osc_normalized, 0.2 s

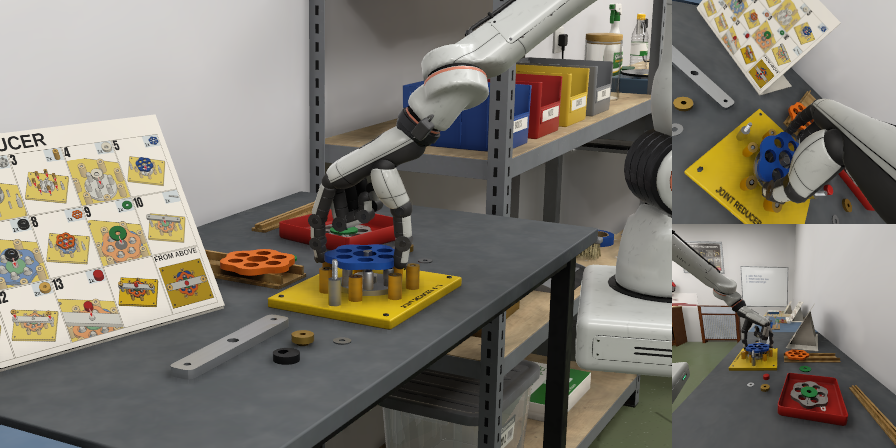R 501 145 69, -1 -1 -100, 99 -10 -1, 68, tips 22 7 177, 22 129 178, 9 64 89, -15 61 79, -31 59 72. Base. Camera 159 1693 501, 23 -94 -24, -97 -24 0

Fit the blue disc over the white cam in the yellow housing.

[-0.003, 0.002, -0.011, -0.012, -0.015, 0.000, 0.23, 0.000, 0.000, 0.000, 0.000, 0.000, 0.000, 0.000, 0.000, 0.000, 0.000, 0.000, 0.000, 0.000, 0.000, 0.000, 0.000, 0.000, 0.000]
